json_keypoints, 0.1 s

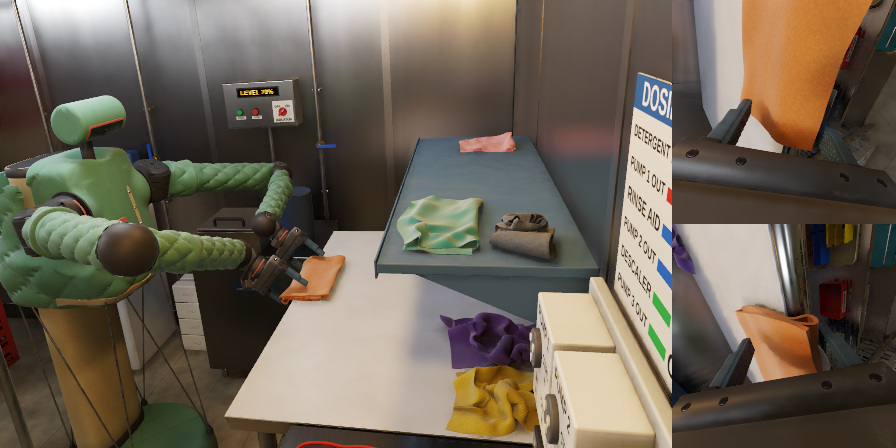R 707 -7 908, 78 12 -61, -61 -9 -79, 79. L 686 214 908, 79 1 -61, -61 -2 -79, 78. Base. Camera 1306 -1341 1646, -30 89 -34, 95 30 -8
{"right": {"points": [613.4, -21.3, 981.8, 737.2, -2.8, 947.3, 676.8, -11.4, 868.8]}, "left": {"points": [591.2, 212.6, 981.5, 656.2, 213.5, 869.4, 716.0, 215.1, 946.6]}, "base": [0.0, 0.0, 0.000]}

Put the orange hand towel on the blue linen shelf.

{"right": {"points": [606.3, -22.6, 990.3, 727.9, -4.6, 954.8, 675.6, -12.5, 883.2]}, "left": {"points": [584.4, 211.8, 990.0, 654.7, 212.9, 883.3, 707.0, 214.2, 954.0]}, "base": [0.2, 0.1, 0.000]}
